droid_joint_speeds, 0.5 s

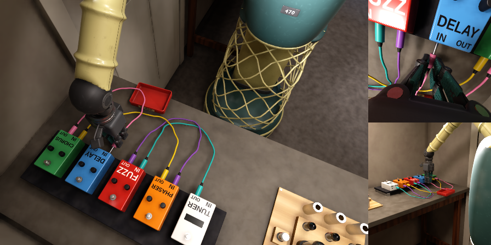R joints 134 14 0 90 -14 -44 2, 818 -359 925, 0 0 -100, -4 -100 0, 13. Torso joints 605. Camera 1002 -72 1575, -42 -17 -89, -39 92 1

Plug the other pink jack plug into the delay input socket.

[-0.03, 0.00, 0.01, -0.05, 0.00, -0.02, -0.01, 1.00, 0.000]
